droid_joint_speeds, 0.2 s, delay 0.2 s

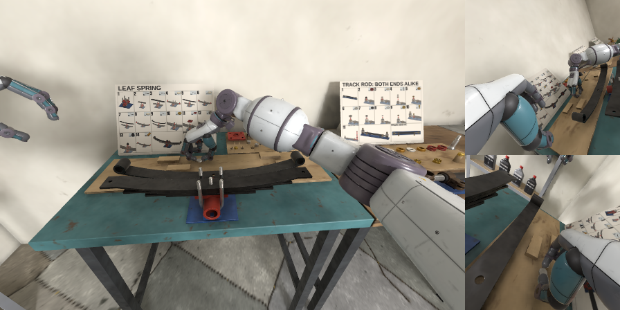R joints 116 20 -71 70 100 -69 -40, 865 84 23, 0 6 -100, 8 100 6, 6, tips 24 38 133, 27 75 136, 9 55 83. L joints -20 98 69 93 138 -54 -38, 734 465 235, 22 -40 -89, -70 57 -43, 56, tips 21 -19 153, 30 -96 155, 5 -96 155. Torso joints 280. Base. Head -4 31. Camera 267 -6 403, 85 -6 -52, -7 -100 0

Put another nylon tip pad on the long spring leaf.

[0.04, 0.01, -0.02, 0.01, 0.03, 0.00, 0.01, 1.00, 0.000, 0.000, 0.000, 0.000, 0.000, 0.000, 0.000, 0.000, 0.000, 0.01, 0.00, 0.01, 0.00, -0.01, -0.01, 0.01, 0.53, 0.000, 0.000, 0.000, 0.000, 0.000, 0.000, 0.000, 0.000, 0.000, -0.007, 0.000, 0.000, 0.00, 0.00, 0.00]
